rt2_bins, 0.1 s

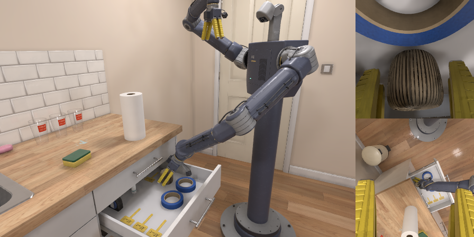R 351 -101 775, 0 0 -100, -15 99 0, 110. L 690 20 25, 42 -32 -85, 61 79 0, 98. Camera 909 1045 718, -27 -91 -31, -96 29 -3

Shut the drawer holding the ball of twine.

0 128 128 128 128 128 128 0 126 130 131 128 128 128 29
